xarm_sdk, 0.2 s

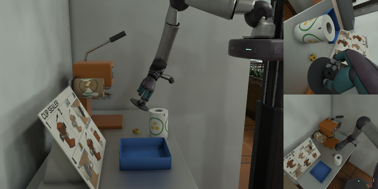R 528 -240 142, 52 -14 -84, 24 97 -2, 26, tips 15 25 124, 25 66 125, 6 66 125, -10 43 56, -22 42 51. Base. Camera 836 1015 476, -23 -95 -22, -97 24 0
arm.set_servo_cartesian([528.1, -240.0, 141.8, -178.6, 32.9, 167.1])
arm.set_gripper_position(232)
arm.move_thumb(14.6, 25.1, 124.0)
arm.move_index(24.5, 66.2, 125.3)
arm.move_middle(6.3, 66.4, 124.6)
arm.move_ring(-10.0, 42.7, 56.0)
arm.move_little(-21.6, 41.6, 51.1)
base.move(0.0, 0.0, 0.0)

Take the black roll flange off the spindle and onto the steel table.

arm.set_servo_cartesian([496.0, -263.0, 96.9, -180.0, 14.1, 163.5])
arm.set_gripper_position(94)
arm.move_thumb(16.6, 49.2, 116.8)
arm.move_index(22.6, 54.9, 122.1)
arm.move_middle(5.9, 55.3, 120.4)
arm.move_ring(-10.5, 42.3, 56.2)
arm.move_little(-21.2, 41.5, 51.6)
